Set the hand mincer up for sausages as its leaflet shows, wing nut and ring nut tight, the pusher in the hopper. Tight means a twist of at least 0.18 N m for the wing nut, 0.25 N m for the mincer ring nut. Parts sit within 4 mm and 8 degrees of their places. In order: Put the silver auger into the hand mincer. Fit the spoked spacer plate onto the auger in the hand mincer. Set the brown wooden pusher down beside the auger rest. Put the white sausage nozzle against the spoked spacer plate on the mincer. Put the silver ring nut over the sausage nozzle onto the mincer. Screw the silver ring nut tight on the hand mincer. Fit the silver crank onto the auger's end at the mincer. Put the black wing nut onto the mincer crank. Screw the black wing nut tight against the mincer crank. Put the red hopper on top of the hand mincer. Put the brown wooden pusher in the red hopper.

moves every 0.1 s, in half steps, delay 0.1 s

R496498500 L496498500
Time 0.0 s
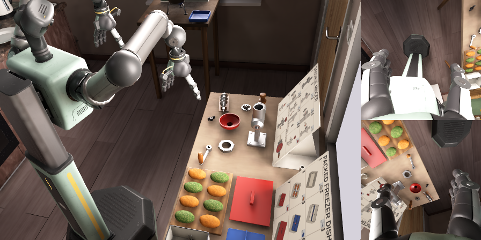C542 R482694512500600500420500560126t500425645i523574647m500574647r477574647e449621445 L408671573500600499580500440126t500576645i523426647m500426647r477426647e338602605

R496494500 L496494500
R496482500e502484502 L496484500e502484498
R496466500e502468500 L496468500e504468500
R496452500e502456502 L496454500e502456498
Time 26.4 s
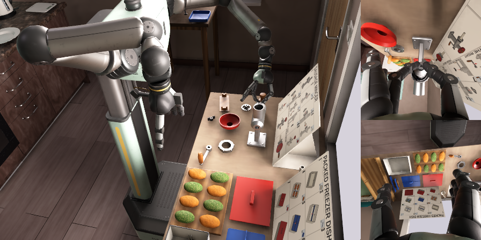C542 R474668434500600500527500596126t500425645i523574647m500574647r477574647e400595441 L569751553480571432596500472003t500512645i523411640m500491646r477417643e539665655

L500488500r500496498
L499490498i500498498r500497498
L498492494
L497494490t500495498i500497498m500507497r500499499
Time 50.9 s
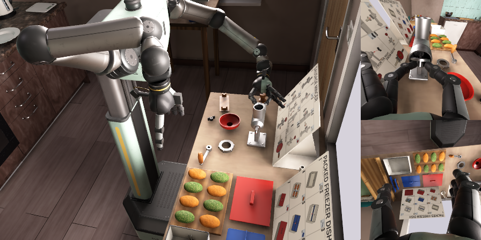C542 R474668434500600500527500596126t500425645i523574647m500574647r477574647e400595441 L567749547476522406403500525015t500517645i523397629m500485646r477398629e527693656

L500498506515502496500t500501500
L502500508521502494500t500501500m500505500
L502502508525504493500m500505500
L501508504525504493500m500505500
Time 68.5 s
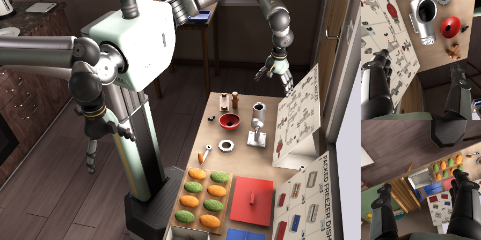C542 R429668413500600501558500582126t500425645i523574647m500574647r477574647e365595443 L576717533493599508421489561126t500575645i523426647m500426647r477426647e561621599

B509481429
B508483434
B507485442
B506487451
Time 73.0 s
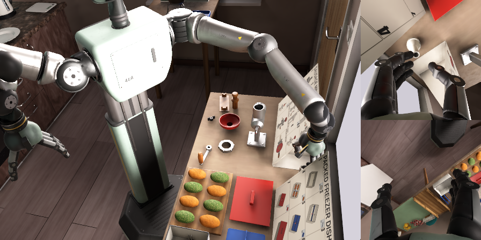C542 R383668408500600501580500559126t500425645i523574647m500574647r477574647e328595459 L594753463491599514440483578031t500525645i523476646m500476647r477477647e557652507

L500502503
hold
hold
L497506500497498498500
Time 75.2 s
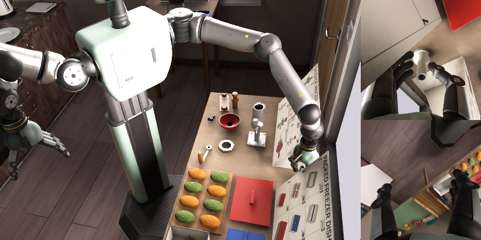C542 R383668408500600501580500559126t500425645i523574647m500574647r477574647e328595459 L593769460496600496435500576031t500525645i523476646m500477647r477477647e563659519

Lt500495500i500505500m500505500r500505500
Lt500495500i500505500m500505500r500505500
Lt500495500i500505500m500505500r500505500
Lt500495500i500505500m500505500r500505500
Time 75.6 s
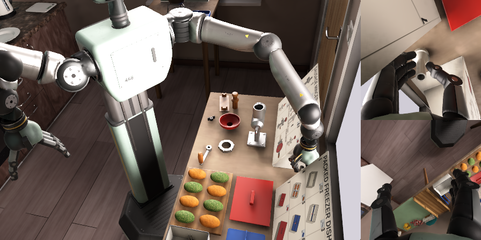C542 R383668408500600501580500559126t500425645i523574647m500574647r477574647e328595459 L593769460496600496435500576019t500520645i523482647m500483647r477483647e563659519

Lt500501500i500505500m500501500r500505500
Lt500501500i500505500m500500499r500505500
Li500505500r500505500
Li500505500r500505500
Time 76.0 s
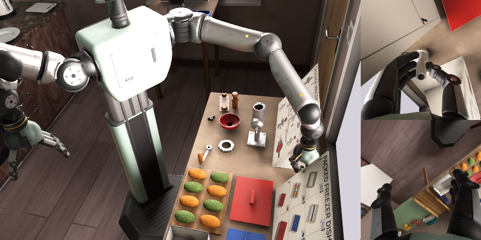C542 R383668408500600501580500559126t500425645i523574647m500574647r477574647e328595459 L593769460496600496435500576018t500519645i523488647m500483647r477488647e563659519

Li500505500r500505500
Li500505500r500505500
Lt500494498i500501499m500503499r500501499
Lt500489496i500502498m500505498r500502498
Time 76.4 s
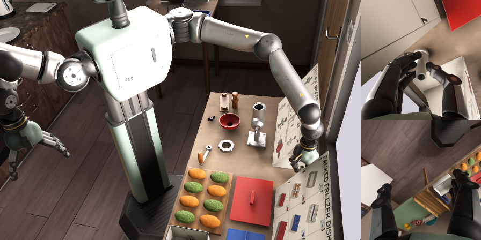C542 R383668408500600501580500559126t500425645i523574647m500574647r477574647e328595459 L593769460496600496435500576018t500519645i523494647m500483647r477494647e563659519

Lt500488496i500502498m500506498r500503498
Lm500507498
Lt500490496i500504499m500511497r500504499
Lt500483492i500507497m500517495r500507497
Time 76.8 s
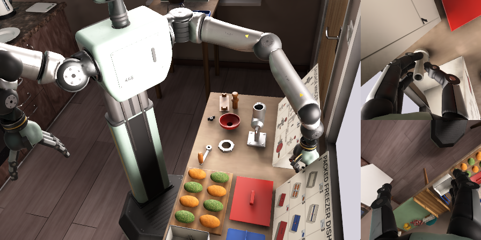C542 R383668408500600501580500559126t500425645i523574647m500574647r477574647e328595459 L593769460496600496435500576015t500514644i523496645m500482647r477497645e563659519

L499498504t500479489i500509496m500520493r500508496
L499494504502502501500t500479489i500508496m500522492r500508496
L501488506m500525490
L502482504504502501500t500485493i500502500
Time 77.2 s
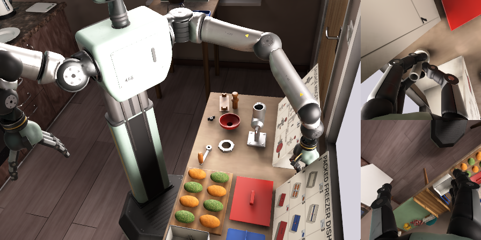C542 R383668408500600501580500559126t500425645i523574647m500574647r477574647e328595459 L593768460495600497435500576012t500509642i523504641m500479648r477505641e563659519

L502476507507502500500t500492497i500498502m500524491r500498502
L502470507510502503500t500498500i500494504m500521493r500494504
L502468507510504503500r500494503
L502466507510504503500i500496501
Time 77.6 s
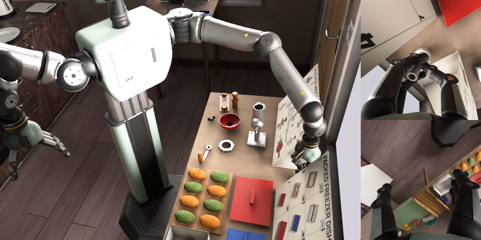C542 R383668408500600501580500559126t500425645i523574647m500574647r477574647e328595459 L594764461494600502437495577013t500510643i523504642m500480648r477505642e562656516

L503466510510504503500t500492497i500499500m500518493r500499500
L505466511512504504500
L503466512512504504500
L500464510509504501500
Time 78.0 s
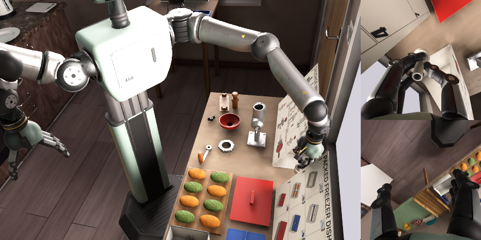C542 R383668408500600501580500559126t500425645i523574647m500574647r477574647e328595459 L595757463492599510439487578013t500513645i523501644m500482648r477502644e559654510

L495466514507502500500
L481466523501500498500
L470464525492500494500e548466584
L461458526489500492500t500489496i500502500r500502500e551466596
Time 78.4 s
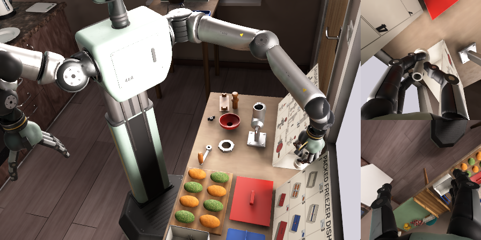C542 R383668407500600501580500559126t500425645i523574647m500574647r477574647e328595459 L593750465492599515441483579013t500513645i523501644m500482648r477502644e560649512

L456448527489500492500t500490496i500501500r500501500e535462585
L448436527492500494500e522454568
L446430523496500499500t500489496i500501500e511448550
L446426523497500500500t500486494i500502499m500519492r500502499e503444540
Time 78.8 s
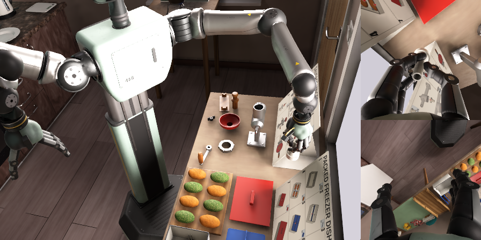C542 R383667408500600500580500559126t500425645i523574647m500574647r477574647e329595459 L584738471498600507440494580013t500513645i523502644m500482648r477503644e568640532

L451426524t500484493i500504498m500521491r500503498e496440529
L452428525t500481491i500504497m500522490r500505497e492442524
L452426525t500479490i500505498m500524489r500505498e490442525
L454428523t500478489i500504498m500527488r500505498e488446523
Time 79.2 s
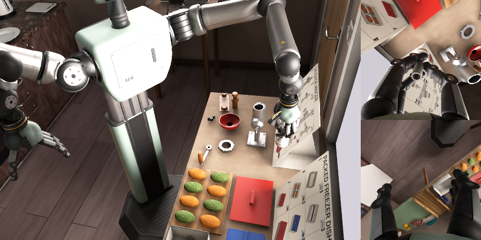C542 R383668408500600501580500559126t500425645i523574647m500574647r477574647e329595459 L573722475499600505440495580013t500512644i523505642m500481648r477505642e568627541

L457436521500500500500t500480489m500528487e490460520
L464446519t500480490i500503499m500531487r500503499e488462516
L473460513m500531486e486462509
L480470510t500483491i500501500r500500501e489472505
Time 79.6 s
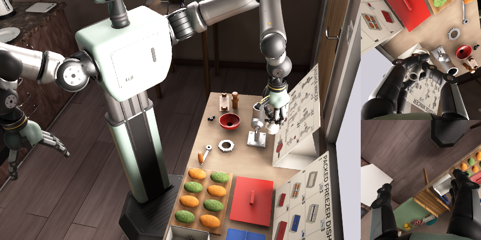C542 R383668408500600501580500559126t500425645i523574647m500574647r477574647e329595459 L564709480499600505440496580012t500509644i523509640m500480648r477510640e566617547

L490484507t500490496i500496502m500528488r500496502
Lt500496498i500493503m500525490r500493503
Lt500496499m500524491r500494503
Lt500494498i500496502m500522491
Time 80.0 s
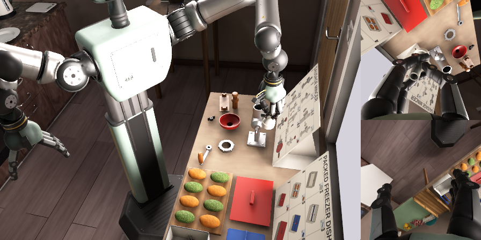C542 R383668408500600501580500559126t500425645i523574647m500574647r477574647e329595459 L561705481499600505440495580013t500512645i523506642m500481648r477506642e565613548

Lt500491497m500520492
B499501506
B497503518
B495506531
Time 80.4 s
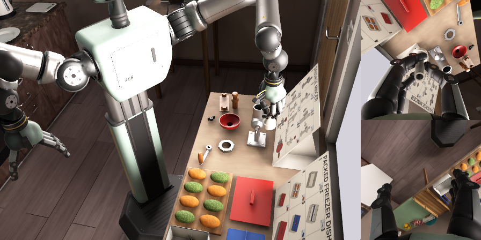C542 R384668408500600501580500560126t500425645i523574647m500574647r477574647e329595458 L561705481499600505440495580013t500514646i523503643m500483648r477504644e565613549

B493508541
B491510552
B489511561
B488512567
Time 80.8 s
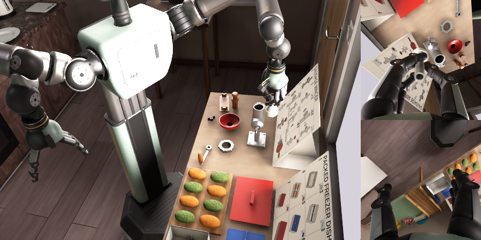C542 R401668407500600501572500569126t500425645i523574647m500574647r477574647e340595451 L568705502498600505430495572013t500514646i523503643m500483648r477504644e563613570

B488513573
B487513575
B486513577
B487513574
